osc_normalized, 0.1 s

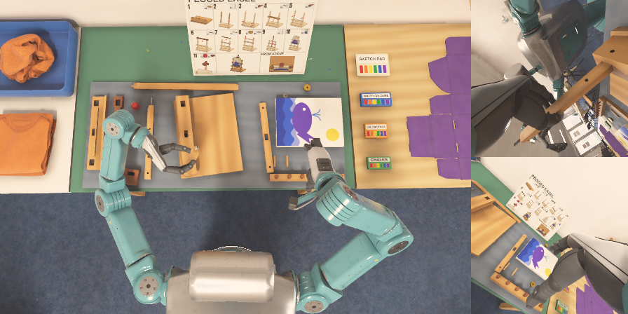R 532 -196 297, 0 0 -100, 100 0 0, 96, tips 15 -12 123, 21 106 124, 4 106 125. L 563 136 211, 14 -97 -22, 99 14 0, 17, tips 16 -31 124, 24 -63 125, 6 -63 125. Base. Camera 400 1 1154, 18 0 -98, 3 -100 0

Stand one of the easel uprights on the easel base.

[0.000, 0.000, 0.000, 0.000, 0.000, 0.000, -1.00, 0.000, 0.000, 0.000, 0.000, 0.000, 0.000, 0.000, 0.000, 0.000, -0.002, 0.003, -0.005, 0.000, 0.000, 0.000, 0.95, 0.000, 0.000, 0.000, 0.000, 0.000, 0.000, 0.000, 0.000, 0.000, 0.000, 0.000, 0.000]
